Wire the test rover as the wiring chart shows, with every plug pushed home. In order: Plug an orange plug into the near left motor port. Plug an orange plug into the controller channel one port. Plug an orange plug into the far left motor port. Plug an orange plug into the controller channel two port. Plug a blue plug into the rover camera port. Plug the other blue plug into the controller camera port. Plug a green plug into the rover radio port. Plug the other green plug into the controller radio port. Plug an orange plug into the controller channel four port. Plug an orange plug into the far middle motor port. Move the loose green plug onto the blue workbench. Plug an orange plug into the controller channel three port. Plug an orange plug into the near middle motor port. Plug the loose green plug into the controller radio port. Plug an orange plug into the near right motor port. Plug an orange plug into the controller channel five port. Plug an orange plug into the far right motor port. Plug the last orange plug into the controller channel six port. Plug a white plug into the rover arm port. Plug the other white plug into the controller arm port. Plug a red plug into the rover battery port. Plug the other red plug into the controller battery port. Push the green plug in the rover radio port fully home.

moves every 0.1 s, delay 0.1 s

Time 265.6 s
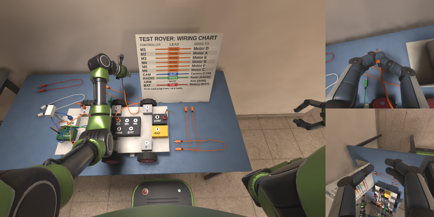C560 R636641321481589540507542410025t500478645i512520647m488520646e584651258 L441671408489580560596525485000t500508644i512502642m488486647e438643293 E499560

L497420483490494493500
L495430474484490489500
L493452466478486485500
L492478462473483481500t500481490
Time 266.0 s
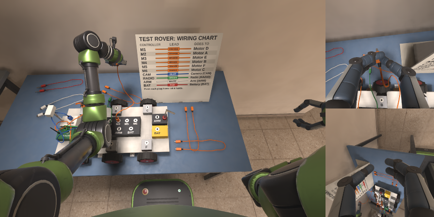C560 R636641321480589540507542410025t500478645i512520647m488520646e584651258 L440645401492588547599513491000t500508643i512502642m488486647e436636302 E499560

L492500462471482479500
L493512465469481478500
L493516467469481478500
L493517469469481479500
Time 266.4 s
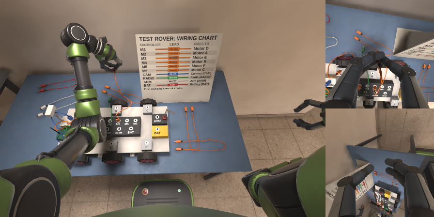C560 R636641321481589540507542410025t500478645i512520647m488520646e584651258 L439647389508598516599490512000t500508644i512502642m488486647e431634303 E499560

L493518470470481479500
L493519470470481479500
L492520469470480478500m500529485
L492521467470480478500
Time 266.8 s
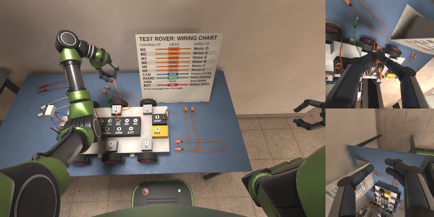C560 R636641321480589540507542410025t500478645i512520647m488520646e584651258 L437653379531594486589476538000t500508644i512502642m488486647e426635302 E499560

L492525464470481478500
L491531461470481479500
L492537462473483481500
L493542466479487485500
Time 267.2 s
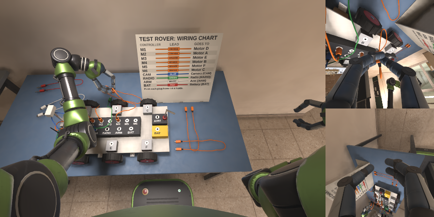C560 R636641321481589540507542410025t500478645i512520647m488520646e585651258 L435660368553578469575474561000t500508644i512502642m488486647e423638297 E499560

L496541474487492491500
L497535483t500482491m500529484
L499526491498498499500
L499518495
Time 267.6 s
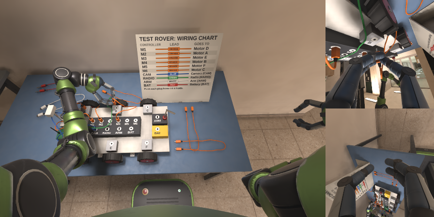C560 R636641321481589540507542410025t500478645i512520647m488520646e585651258 L434673361564567463565477572000t500508644i512502642m488486647e422642290 E499560

L499511497
L499506498
hold
hold
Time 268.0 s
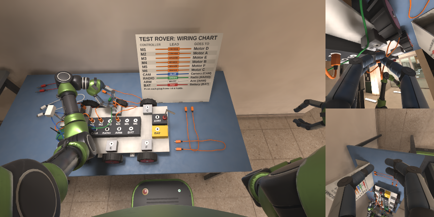C560 R636641321481589540507542410025t500478645i512520647m488520646e585651258 L434677360565567463565477572000t500508644i512503642m488487647e422643289 E499560

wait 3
Lm500530483
hold
hold
L500501500500500498500
L500502500500500497500
L500502500501500496500
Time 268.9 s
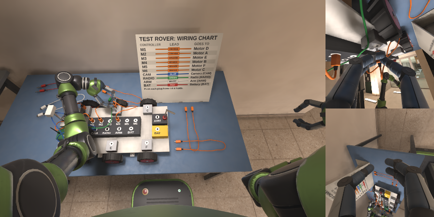C560 R636641321481589540507542410025t500478645i512520647m488520646e585651258 L434677360565566463565476572000t500508644i512503642m488487647e422642289 E499560

L500502500501500497500
L499503499
L499505499
L499506499
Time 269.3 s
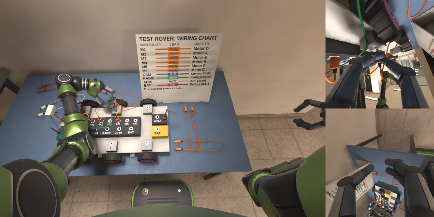C560 R636641321481589540507542410025t500478645i512520647m488520646e585651258 L434678360567565464564474572000t500508644i512503642m488487647e422642289 E499560

L500508499
L500508498t500482492
L501509498
L501509498
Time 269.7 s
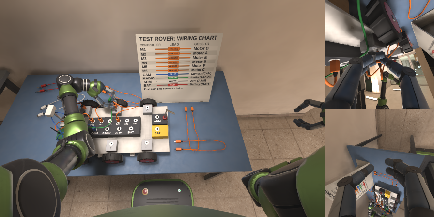C560 R636641322481589541507542410025t500478645i512520647m488520646e584651258 L434680360567565464564474572000t500509644i512503642m488487647e422642290 E499560

L501510498
hold
hold
hold
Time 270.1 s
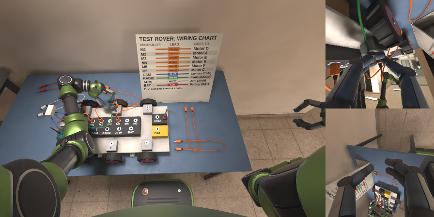C560 R636641322481589540507542410025t500478645i512520647m488520646e584651258 L434681361567564464564474572000t500509644i512503642m488488646e421642290 E499560

hold
L501501498
L501498498t500485493i500506496m500522489
L502497498t500495498i500502499m500508497
Lt500501500i500499500m500499500
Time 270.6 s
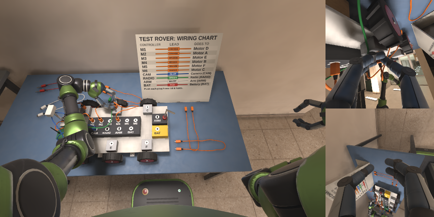C560 R636641322481589540507542410025t500478645i512520647m488520646e584651258 L434681361567565464564474572000t500509645i512503642m488488646e421642290 E499560

Lt500502500i500498500m500499500
Lt500504500i500497500m500498500
Lt500504500i500496500m500497499
Lt500509500i500485502m500494499
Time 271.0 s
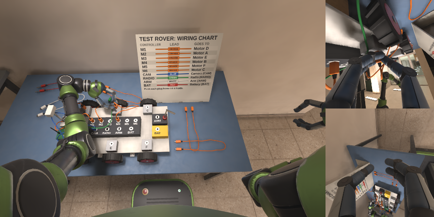C560 R636641321481589540507542410025t500478645i512520647m488520646e585651258 L434681360567565464564474572002t500512645i512501642m488484647e422642289 E499560

Lt500506500i500480504
Li500477505m500497500
Lt500501500i500480505m500501500
L499498499t500501501i500495502
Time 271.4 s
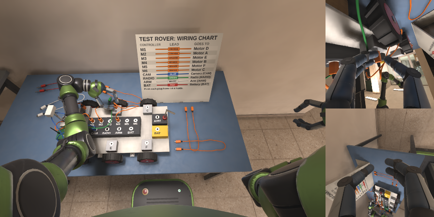C560 R636641321481589540507542410025t500478645i512520647m488520646e585651258 L435680360567565464564474572021t500519645i512483645m488479646e422642289 E499560

L497496500i500497502
L495491502i500499502
L491481504
L486470507501500500500i500502500
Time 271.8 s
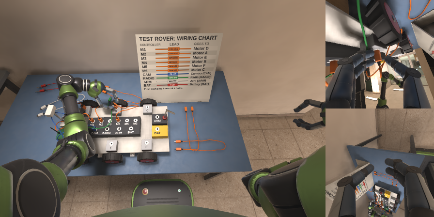C560 R636641321481589540507542410025t500478645i512520647m488520646e584651258 L434679360567565464564474572023t500520646i512479647m488481646e422642290 E499560

L481458509505500502500
L478451511509500505500i500502499
L478457515514506510500
L481471518518512514500t500504500i500496500m500496501
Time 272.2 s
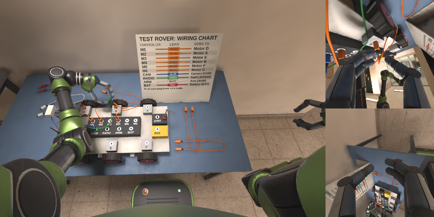C560 R636641321481589540507542410025t500478645i512520647m488520646e585651258 L429668363566567466565472571022t500520646i512481647m488481646e419640292 E499560

L485492521522517519500t500513500i500487500m500488501
L488509521525518522500t500514500i500486500m500486500
L491519519527519523500
L493522516528520524500
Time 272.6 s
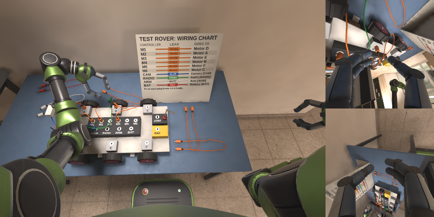C560 R636641321481589540507542410025t500478645i512520647m488520646e585651258 L422664371544587477581472551044t500532646i512470647m488470647e419636297 E499560

L494523514527522524500m500498500
L494524514526524523500
L492528518523527522500
L491533520519528521500
